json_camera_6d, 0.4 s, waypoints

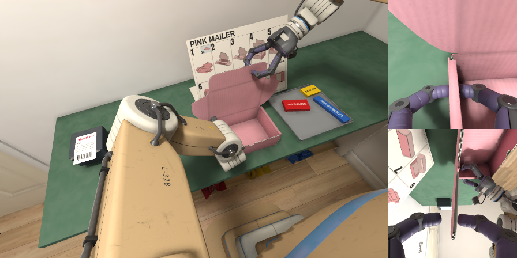R 175 -179 557, -67 61 43, 29 74 -60, 20, tips 0 -23 130, 0 14 130. L 60 14 691, -14 -23 96, 96 -27 8, 5, tips 0 12 130, 0 -9 130. Base. Camera 610, -7 -56 -83
{"right": {"position": [0.175, -0.179, 0.557], "rotation": [0.682, 0.279, 0.676, 0.291, 0.745, -0.601], "gripper": 0.020, "thumb": [0.000, -0.023, 0.130], "index": [0.000, 0.014, 0.130]}, "left": {"position": [0.060, 0.014, 0.691], "rotation": [-0.240, -0.935, -0.261, 0.960, -0.268, 0.076], "gripper": 0.005, "thumb": [0.000, 0.012, 0.130], "index": [0.000, -0.009, 0.130]}, "base": [0.000, 0.000, 0.000]}

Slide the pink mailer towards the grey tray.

{"right": {"position": [0.175, -0.179, 0.557], "rotation": [0.682, 0.279, 0.676, 0.291, 0.744, -0.601], "gripper": 0.011, "thumb": [0.000, -0.019, 0.129], "index": [0.000, 0.010, 0.130]}, "left": {"position": [0.060, 0.014, 0.692], "rotation": [-0.239, -0.935, -0.261, 0.961, -0.267, 0.077], "gripper": 0.000, "thumb": [0.000, 0.008, 0.128], "index": [0.000, -0.001, 0.126]}, "base": [0.000, 0.000, 0.000]}
